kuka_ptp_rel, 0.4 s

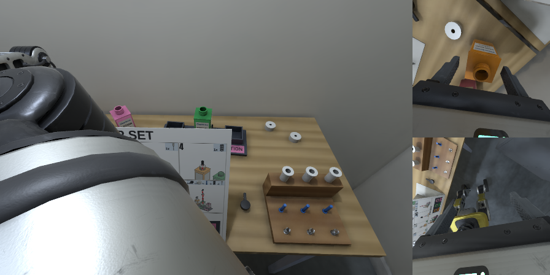R joints 122 51 -81 126 -53 104 -98, 277 -169 405, 0 0 -100, 0 -100 0, 110. L joints 99 131 -110 77 -93 75 -70, 30 692 105, 0 0 -100, 31 95 0, 84. Torso joints 487. Base. Head 52 49. Camera 89 61 537, 41 52 -75, 78 -62 0

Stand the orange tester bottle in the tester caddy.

R: PTP_REL {A1 0.34, A2 -0.18, A3 0.20, A4 -0.52, A5 0.41, A6 0.40, A7 -0.08}
L: PTP_REL {A1 -0.80, A2 -0.41, A3 -0.89, A4 -0.32, A5 0.96, A6 -1.32, A7 -0.07}
SET_torso({t1 -3.5})
